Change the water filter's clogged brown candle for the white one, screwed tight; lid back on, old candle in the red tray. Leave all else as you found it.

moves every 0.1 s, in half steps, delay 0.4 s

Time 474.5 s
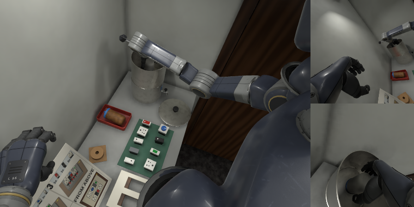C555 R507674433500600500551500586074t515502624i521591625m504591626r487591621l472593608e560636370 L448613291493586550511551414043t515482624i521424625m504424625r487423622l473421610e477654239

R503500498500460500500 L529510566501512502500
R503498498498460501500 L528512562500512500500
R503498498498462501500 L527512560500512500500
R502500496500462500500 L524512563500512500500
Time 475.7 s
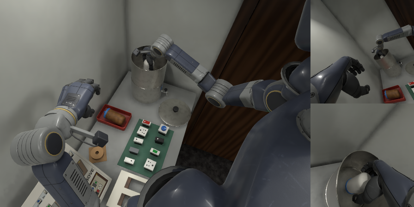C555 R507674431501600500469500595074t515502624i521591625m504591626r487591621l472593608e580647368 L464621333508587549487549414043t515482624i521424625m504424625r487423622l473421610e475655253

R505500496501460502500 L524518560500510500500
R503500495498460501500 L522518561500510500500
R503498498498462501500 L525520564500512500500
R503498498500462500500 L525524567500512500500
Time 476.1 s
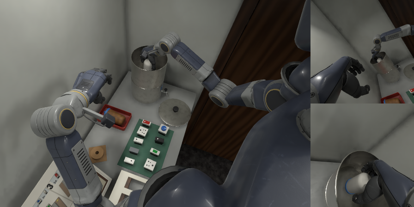C555 R507674431501600500440501580074t515502624i521591625m504591626r487591621l472593608e584648369 L471625349513587548478550416043t515482624i521424625m504424625r487423622l473421610e474654259

R503498498500462500500 L523526568500510500500
R503498498500462500500 L522528564501510502500
R503496498500462500500 L521528560500510503500
R505498496500462500500 L520528558498508501500
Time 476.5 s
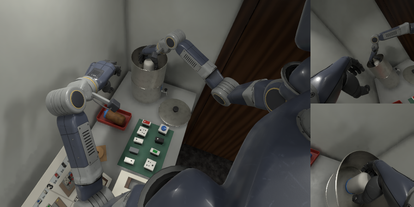C555 R508674431500600500421500561074t515502624i521591625m504591626r487591621l472593608e587647370 L475629362517587546471549418043t515482624i521424625m504424625r487423622l473421610e473652266

R505496496500460500500 L518530559500508500500
R503498498500460500500 L517532560500510500500
R502498499498464501500 L517532560501510502500
R502500496498470501500 L517530558501508502500
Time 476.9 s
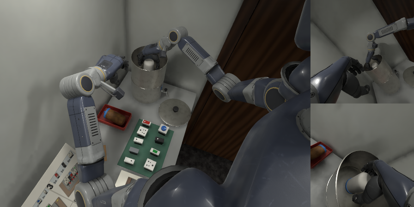C555 R508674431501600500405501533074t515502624i521591625m504591626r487591621l472593608e587644373 L481636378520588543464547420043t515482624i521424625m504424625r487423622l473421610e471649274

R502498496500478500500e494480515 L519528554500508500500
R500496497500488500500 L516522543500506500500
L515518532500504500500
L511518524501502502500
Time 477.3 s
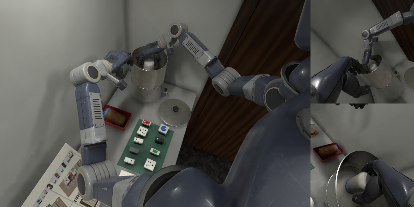C555 R508674431500600499400500505074t515502624i521591625m504591626r487591621l472593608e586640377 L485644392523588541458547423043t515482624i521424625m504424625r487423622l473421610e471645283

L512520521
L513520523
L514520525
L511522524
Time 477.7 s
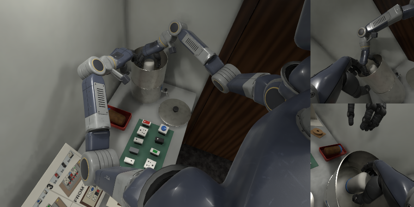C555 R509674431500600499400500497074t515502624i521591625m504591626r487591621l472593608e585637379 L488649401525589539454546424043t515482624i521424625m504424625r487423622l473421610e473641290

L512524521
L510526520
L512526519
L511526514
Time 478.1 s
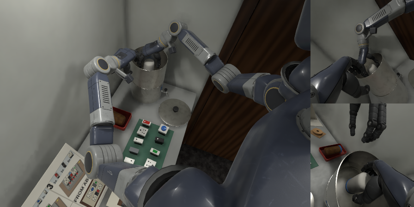C555 R508674430500600499400500497074t515502624i521591625m504591626r487591621l472593608e585637379 L491654407524589540454546424043t515482624i521424625m504424625r487423622l473421610e475640294

L509526511
L507528509
L508526507
L504516502
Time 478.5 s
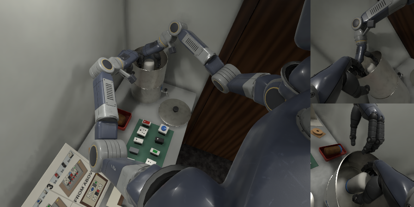C555 R509674431500600499400500497074t515502624i521591625m504591626r487591621l472593608e585637379 L493660412524589540454546424043t515482624i521424625m504424625r487423622l473421610e478639298

hold
L500498497
hold
hold
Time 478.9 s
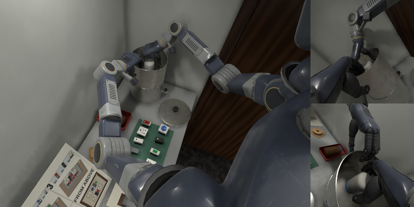C555 R509674431500600499400500497074t515502624i521591625m504591626r487591621l472593608e585637379 L495666414524589539454546424043t515482624i521424625m504424625r487423622l473421610e480640300

hold
R499498496 L499498496
R498498494
L499496496
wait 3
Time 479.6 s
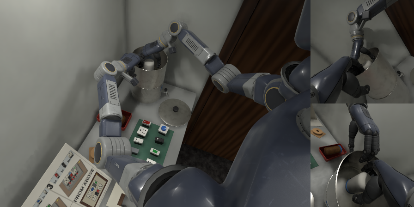C555 R508674430500600499400500497074t515502624i521591625m504591626r487591621l472593608e585637379 L495666415524589540454546424043t515482624i521424625m504424625r487423622l473421610e481640300

Rt500506500i500495500m500495500r500494500l500496501 L499500496t500495500i500505500m500505500r500505500l500503500
L498502494
Rt500505500i500495500m500495500r500494500l500495501 Li500505500m500505500r500505500l500499500
Rt500505500i500495500m500495500r500495500l500494500 Lt500496500i500505500m500505500r500505500
Rt500505500i500495500m500495500r500495500l500494500 Lt500496500i500505500m500505500r500505500
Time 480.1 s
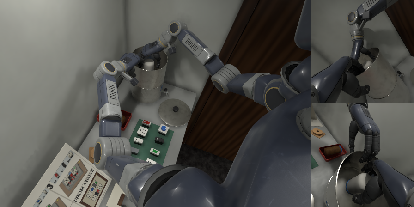C555 R508674430500600499400500497073t515502624i521590625m504591626r487591621l472593608e585638379 L494666414524589540454546424043t515482624i521425625m504424625r487423622l473421610e480640300

Rt500505500i500495500m500495500r500495500l500495500 Lt500496500i500505500m500505500r500505500l499499500
Rt500504500i500495500m500495500r500495500l500495500 Lt500496500i500505500m500505500r500505500
Rt500504500i500495500m500495500r500495500l500494500 Lt500496500i500505500m500505500r500500499
Rt500504500i500495500m500494500r500495500l500495500 Lt500496500i500505500m500505500r500499500
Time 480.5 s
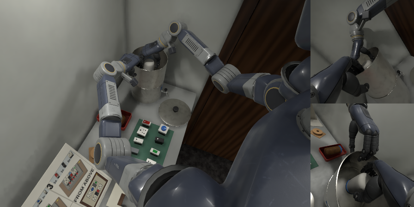C555 R508674430500600499400500497059t515510624i521583625m504584626r487583621l472584609e585638379 L494666414524589540454546425030t515476624i521432625m504431625r488430622l473420609e480640300

Rt500499500i500495500m500499500r500495500l500495500 Lt500496500i500505500m500505500
Rt500501500i500499500m500499499r500496500 Lt500496500i500505500m500505500
Rt501516498i500493499m500495499 Lt500496500i500505500m500505500
Rt502531493i500486497m500491498 Lt500496500i500505500m500506500
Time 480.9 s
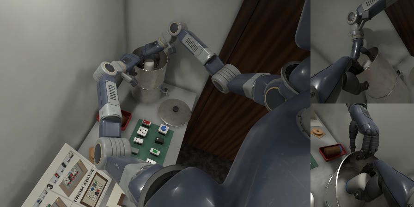C555 R508674430500600499400500497049t515514624i521577625m504579626r487577621l472577609e585638379 L494667414524589540454546425019t515472624i521438625m504438626r487432621l472419609e480640300

Rt504540488i499480495m500488497 Lt500496500i500506500m500501499
Rt503538488i499480495m500487497 Lt500496500i500501500
Rt503539487i499477494m501484496r500497500l500497500 Lt500496500
Rr500496500 Lt500494498i500508497m500504499r500502499
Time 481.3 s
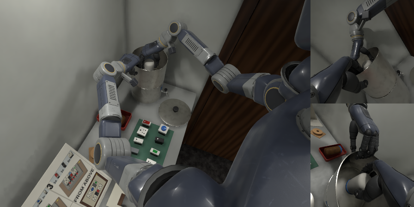C555 R508674430500600499400500497046t515516624i521575625m504578626r487572621l472574609e585638379 L494667414524589540454546425008t515467625i521444626m504443626r487431622l472418609e480640300

Rr501495499 Lt501484493i499514495m500508497r500503499
Rt501532491i499481496m500486497 Lt503474488i499519493m500511496r500504499l500501500
Rt501528493i499483496m500488497 Lt504472486i498518492
Rt501530492i499482496m500487497r500497499 Lr500503499
R502500499503506500500t501534490i499480495m501486496 Ll500501500
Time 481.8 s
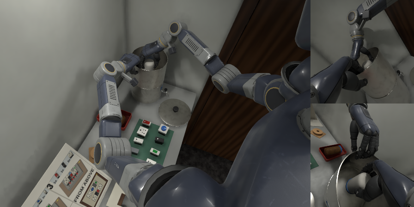C555 R508674430500600499400500497044t516518624i521575625m504578626r487571622l472571609e585638379 L494667414524589540454546424004t515463625i521445626m504443625r488432622l472419609e480640300

R500500500503512500500t502537487i499478494m501485496r500496499
R502500499500516500500t502539487i499477494
R502498499500520500500
R502498499500524500500m501484496 Li492516492l501501500
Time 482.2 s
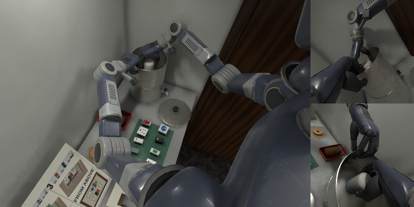C555 R508674430500600499400500497044t516518624i521575626m504578626r487570621l472571609e585638379 L494667414524589539454546424000t516462624i527450625m504446625r488435621l472419609e480639300

R502500499500524500500
R502500499500524500500
R500500497502524499500t501535489i499479495m500485496
R502500499502524499500t501539487i499477494m500484496
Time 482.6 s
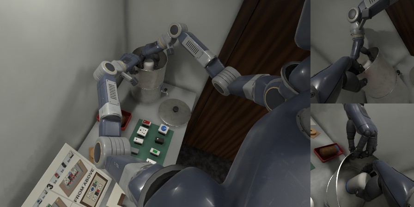C555 R508674430500600500400500508044t516518624i522575625m504578626r487570621l472571609e586640378 L494667414524589539454545424000t516462624i527450625m504446625r488435621l473419609e480639300

R502498499500524500500
R502498499500524500500
R502500499500522500500 Lt506473488i498516493m501509495l499501500
R502500499502522499500
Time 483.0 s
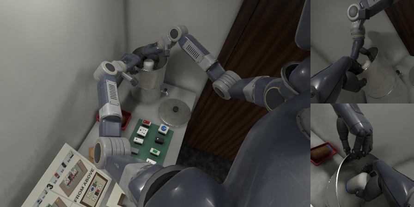C555 R508674430500600500403500526044t516518624i522575626m504578626r487570621l472571609e587643375 L494667414524589539453545424000t514461623i522448625m503446625r487435621l473420609e480640300

R502498499502522499500
R502500499500520500500 Lt509473487i503514494l500501500
R502500499500514500500
hold
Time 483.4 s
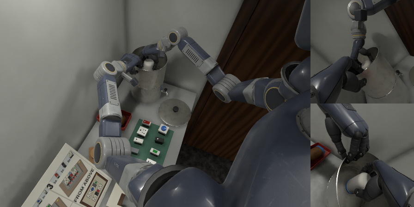C555 R508674430500600499409500542043t515518624i522575626m504578626r487570621l472571609e588645373 L495667414524589539453545424000t514461623i520448625m503446625r487435621l473420609e480640300

R502498499502502499500
L498496497t509474488i501516494l499502500
hold
Li498517493
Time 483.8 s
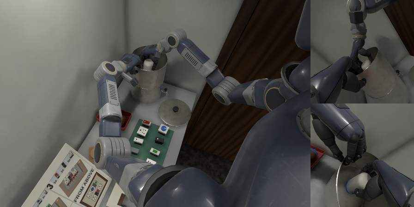C555 R507674430500600499416500554043t515518624i522575626m504578626r487570621l472571609e587647371 L494667414523589539453545424000t513461623i519448625m504446625r487435621l473420609e480640300

R503500498500506500500 Li492519490l498502500
R503500498500510500500 Li495519491
R502500499500516500500 Lt509473487i501515493l500503500
R500500500500520500500
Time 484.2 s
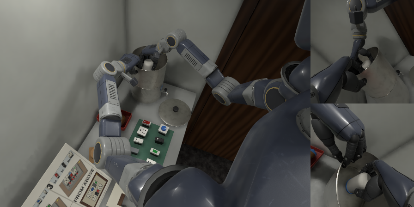C555 R507674430500600500416500555043t516518624i522575626m504578626r487570621l472571609e587647371 L494667414524589539453545424000t515462623i527449625m504446625r488435621l473421609e480639300

R500500500500524500500e496498501
R500500500502524499500
R501500502502524499500
R502498499500522500500
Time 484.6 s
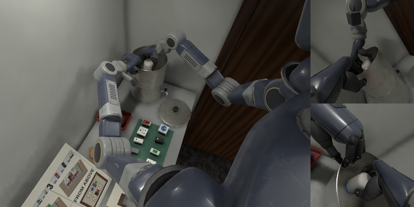C555 R507674430500600500421500561043t515518624i522575626m504578626r487570621l472571609e587647370 L494667414523589539453545424000t514462623i520448625m504446625r487435621l472421609e480639300

R502498499500522500500
R501498502500524500500
R503498500502520499500
R502496499502514499500
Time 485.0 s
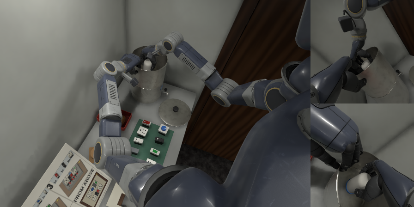C555 R507674430500600500432500574043t515518624i522574626m504578626r487570621l472571609e586648369 L494667414523589539453545424000t514461623i518448625m504446625r487435621l472421609e480639300

hold
R503498500500504500500t506539486m500484495r501496499
Lt510474488i502514495r500503499l499503501
hold
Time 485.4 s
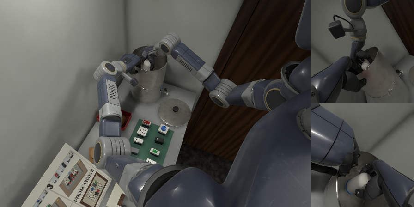C555 R507674431500600500445500583043t513518624i523574626m504578626r487570621l472571609e584648369 L494667414523589539453545424000t514461623i518448625m504446625r487435621l472421609e480639300

Li501515494
R502498499500504500500 Li498516493l498501500
R502498499500508500500
R503498500502514499500
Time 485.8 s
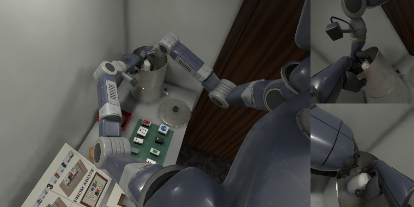C555 R507674431500600500447500585043t513517624i523574626m505578626r487571621l472571609e584648368 L494667414523589539453545425000t514461623i519448625m504445625r487435621l472421609e480639300

R503498500502518499500t507540487i497478494
R503498500499518498500 L498496497i503515494l499502500
R503498500500518500500
R504498499502520499500
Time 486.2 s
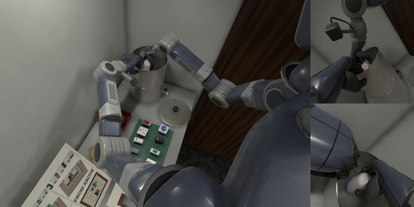C555 R507674431500600500449500586043t513517624i523574626m505577626r487570621l472571609e584648368 L494667414523589539453545424000t514461623i518448625m504446625r487435621l472420609e480639300

R504498499502520499500
R503500500500516500500 Li495515493l498503500
R503500500500512500500
Rt508541486m500485496
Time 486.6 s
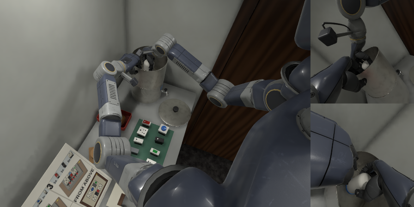C555 R507674431500600500460500592044t514517624i521574625m504577626r487570621l472571609e582648368 L494667414523589539453545424000t515462623i524448625m504446625r487435621l473420609e480639300

Li493516493l498504501
hold
hold
R503500500499508498500 Lt511473487i501514494m501510494l499502500
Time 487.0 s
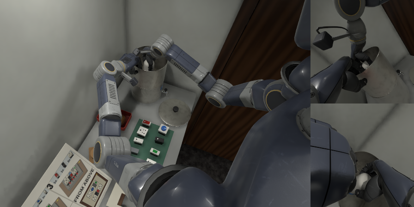C555 R507674431500600500470500595044t513517624i521573625m504577626r487570621l472571609e580648368 L494667414523589539453545424000t516462624i527450625m504446625r488435621l473420609e480639300

R503500500499512498500t510541486i498479494
R503500500502516499500
R503500500502520499500
R504500502500522500500
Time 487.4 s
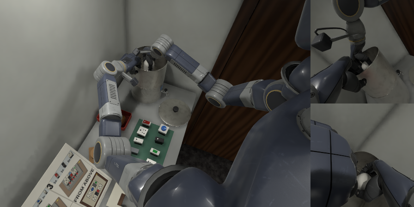C555 R507674431500600500470500595044t513517624i521573625m504577626r487570621l472571609e580648368 L495667414523589539452545424000t513462623i517448625m504446625r487435621l472421609e480639300

R504500502500522500500t514541486
R504500502502524499500
R504500502502524499500t518542485 Lt512474488i498515494
R504500502500524500500
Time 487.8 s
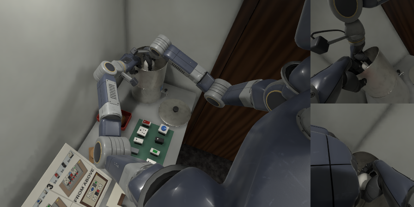C555 R507674431500600500479500598043t510517624i521573625m505577626r487571621l472571609e578647368 L494667414523589539453545425000t514461623i521448625m504445625r487434621l472420609e480639300

R502500503500524500500t521543485i498483495m499487496 Li500514494
R502498503500522500500 Li502513494
R502498503500518500500t524545485i498485496m499488497r500496499
hold
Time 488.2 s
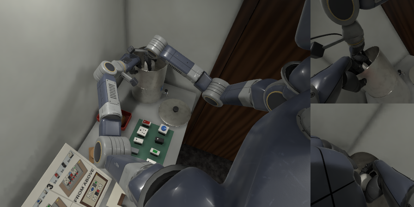C555 R507674431500600500490500599043t507516624i521571625m505577626r487572621l472571609e576646368 L494667414523589539452545425000t514461623i521448625m504445625r487434621l473419609e480639300

R502498503
hold
hold
Rt514524497i499493498m499494499r500498500 Lt514474488i500512496
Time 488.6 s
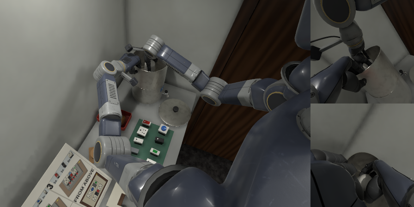C555 R507674431500600499502501600043t505515623i521569625m505576625r488571621l472571609e573645368 L494667414523589539452545425000t513461623i520449625m504445626r487432621l472419609e480639301

Rt500501500i500500501m500499500r500500501
Rt500499500i500502500m500502500r500502500l500502500
Rt501499500i500504500m500503500r500503500l500503500 Li500514494
Rt501498500i500504500m500505500r500505499l500505500
Rt503495500i499508500m500508500r500508500l501509500
Rt507488500i499516500m500515500r500515500l501515500
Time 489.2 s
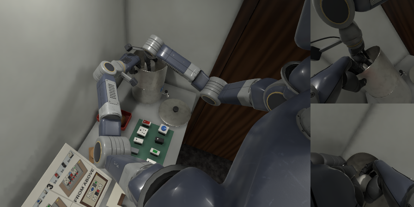C555 R507674432500600500504500600046t504512623i522569625m505576626r487572622l472571609e573645368 L494667414523589539452546425001t514462623i520447626m504445626r488433621l472420609e480639300

Rt508488500i499518500m499515500r500517500l501516499
Rt506493501m499508500
Rt503499501m499501500r500505500l500506498
hold
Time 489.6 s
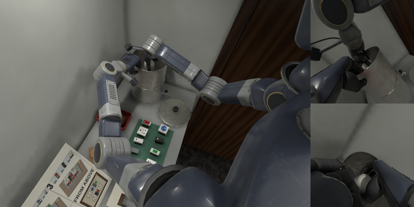C555 R507674432500600500506500600058t506508624i522577625m505583626r487579621l472579609e573644368 L494667414523589539453545425000t515462624i521448625m504445625r488434621l472421609e480639300

Rt501502500l499503499
hold
hold
hold
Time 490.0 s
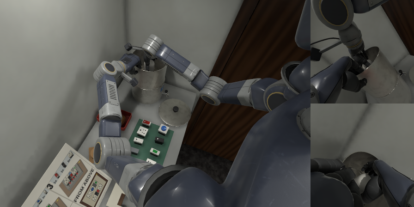C555 R507674432500600500506500600080t514499624i521593625m504594626r487594621l473593608e573644368 L494667414523589539453546425000t515462624i521448625m504445625r488434621l472421609e480640300

R500498497500494500500
R500498497500484500500
R502498496500474500500
R502498496500468500500e527506505
R502498496500466500500
R502498496500464500500
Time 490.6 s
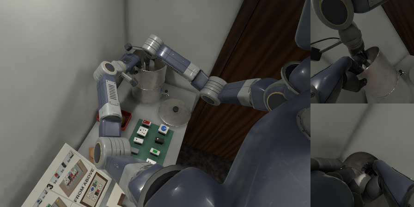C555 R507674432500600500504500600078t515500624i521593625m504593626r487594621l472595607e573645368 L494667414523589539453546425000t515462624i521448625m504445625r488434621l472421609e480639300

R501498494500464500500 Lt514473487l500503500
R502498496500464500500
R502498496501464502500
R502498496501466502500
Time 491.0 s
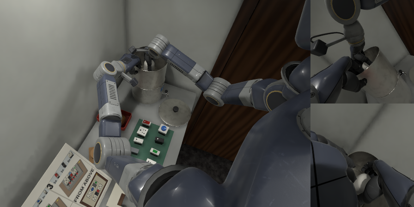C555 R507674431500600500482501598078t515500624i521593625m504593626r487594621l472595607e578646369 L494667414523589539453546425000t515462624i521448625m504445625r488434621l472421609e480639300

R502498496500466500500
R502496496500464500500
R502496496500464500500
R502498496500464500500
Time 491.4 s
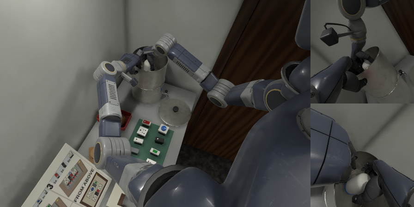C555 R507674431500600500455500589078t515500624i521593625m504593626r487594621l472595607e583648368 L494667414523589539453546425000t515462624i521448625m504445625r488434621l473421609e480639300

R503498498500466500500
R502498496498466501500
R501498494498464501500
R501498494500466500500
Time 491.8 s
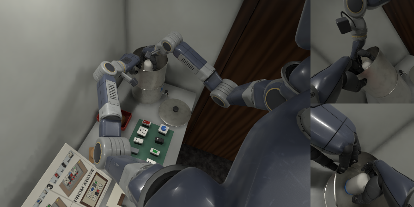C555 R508673431500600500433500574078t515500624i521593625m504593626r487594621l472595607e586648369 L494667414523589539453546425000t515462624i521448625m504445625r488434621l473421609e480639300

R502498496500472500500
R502498496500480500500
R500498497500490500500
hold
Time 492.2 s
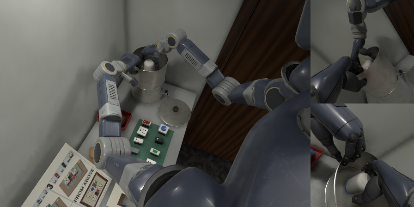C555 R508674430500600499416500554078t515500624i521593625m504593626r487594621l472595607e588646371 L494667414523589539453546425000t515462624i521448625m504445625r488434621l473421609e480639300

hold
hold
Lt507486495i499506498m501505498r500502499l500501500
Lt500501500i500501500m500501500r500501500l500500501
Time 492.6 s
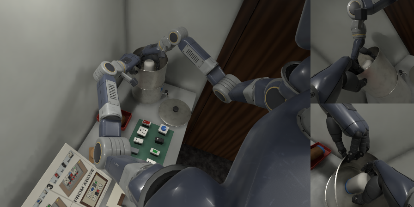C555 R508674430500600500408501540078t515500624i521593625m504593626r487594621l472595607e588645373 L494667414523589539453546425000t515462624i521448625m504445625r488434621l473421609e480639300

Lt500501500i500499500m500499500r500498500l500498500
Lt501502500i500498500m499497500r500497500l500497500
Lt501503500i500496500m500496500r500496500l500496499
Lt501508500i500490499m500491500r500493500l500493500
Lt500517500i500480499m500484499r500490501l500491500
Li500482500m500484500r500486500l500489498
Li500488500r500491500l500495499
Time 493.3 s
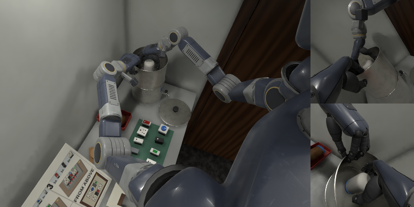C555 R508673430500600499408501540078t515500624i521593625m504593626r487594621l472595607e588645373 L494666414524589540454546424005t514465624i521446626m504444626r488432621l473419609e480640300

Lt500503500r500497500l500501500
Lm500499500r500503500l500504502
Lr500505500l500505501
Lr500505500l500505501
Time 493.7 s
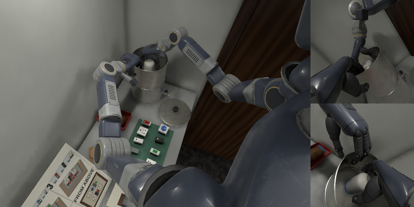C555 R508674430500600499408501540078t515500624i521593625m504593626r487594621l472595607e588645373 L494666414524589540454546424036t515479624i521428625m504428625r488421622l473408608e480640300

Ll500506500
Lr500502500l500506500
Ll499504500
Ll500505500
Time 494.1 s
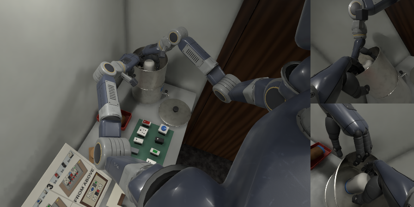C555 R508674430500600499408501540078t515500624i521593625m504593626r487594621l472595607e588645373 L494666414524589540454546424043t515482624i521424625m504424626r488420622l473410609e480640300

R502500496 L500494497
R502500493501500502500 L499490496l500503500
R502500493 L498486494
L498482491e489494499
L495470487e483492495
